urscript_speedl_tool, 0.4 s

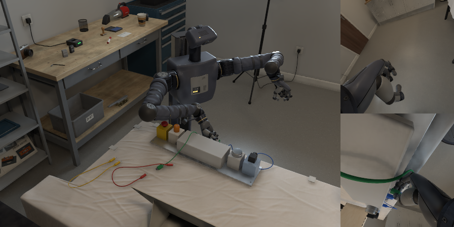R 252 1025 1270, 61 5 -79, 5 99 9, 6, tips 14 46 123, 23 67 125, 6 67 125, -10 43 56, -22 42 51. L 646 913 1511, -10 98 -16, -98 -12 -14, 16, tips 17 -25 107, 17 -69 108, 6 -43 74, -10 -40 66, -21 -39 59. Base. Camera 1081, 0 55 83, 100 0 0

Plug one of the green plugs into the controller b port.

speedl(in_tool([0.010, -0.001, 0.004, 0.00, -0.01, 0.00]), a=5) # right
rq_move(255) # right
set_thumb([0.000, 0.000, 0.000]) # right
set_index([0.000, 0.000, 0.000]) # right
set_middle([0.000, 0.000, 0.000]) # right
set_ring([0.000, 0.000, 0.000]) # right
set_little([0.000, 0.000, 0.000]) # right
speedl(in_tool([0.000, 0.000, 0.000, 0.00, 0.00, 0.00]), a=5) # left
rq_move(212) # left
set_thumb([0.000, 0.000, 0.000]) # left
set_index([0.000, 0.000, 0.000]) # left
set_middle([0.000, 0.000, 0.000]) # left
set_ring([0.000, 0.000, 0.000]) # left
set_little([0.000, 0.000, 0.000]) # left
set_base([0.000, 0.000, 0.002])
